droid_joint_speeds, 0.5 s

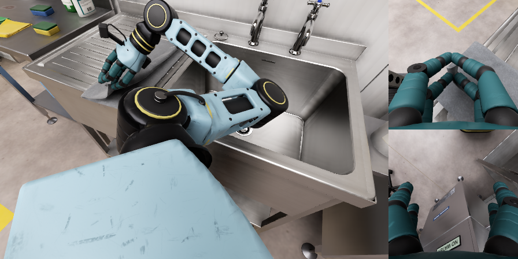R joints 145 54 -126 110 -59 91 136, 418 -242 1033, 0 0 -100, 0 100 0, 112, tips 19 -66 131, 19 66 131, -19 66 131, -19 -66 131. L joints 69 6 77 130 64 76 -47, -10 530 992, -78 6 -63, 4 100 4, 0, tips 19 3 132, 19 -7 132, -19 -7 133, -19 10 133. Torso joints 610. Camera 78 70 1301, 20 56 -80, 94 -34 0

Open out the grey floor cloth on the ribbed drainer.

[0.00, 0.00, 0.00, 0.00, 0.00, 0.00, 0.00, 0.00, 0.000, 0.000, 0.000, 0.000, 0.000, 0.000, 0.000, 0.000, 0.000, 0.000, 0.000, 0.000, -0.21, -0.45, 0.14, 0.17, 0.13, -0.13, 0.12, 1.00, 0.000, 0.000, 0.000, 0.000, 0.000, 0.000, 0.000, 0.000, 0.000, 0.000, 0.000, 0.000, 0.000]
